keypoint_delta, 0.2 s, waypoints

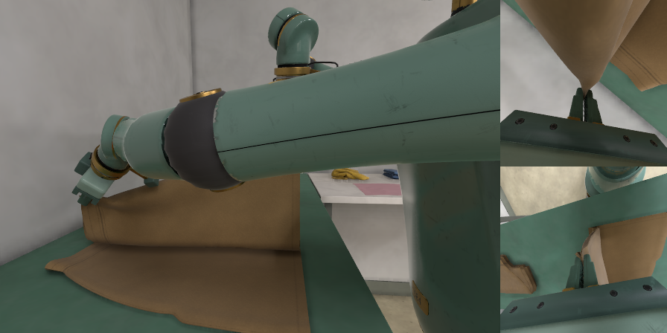R 85 28 578, 2 98 18, -12 18 -98, 4. L -352 137 582, -66 61 45, -10 52 -85, 4. Base. Camera 259, 0 12 99, 100 1 0

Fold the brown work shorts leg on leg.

R500500500500500496501499504 L500500500500498504499502496 B500500500
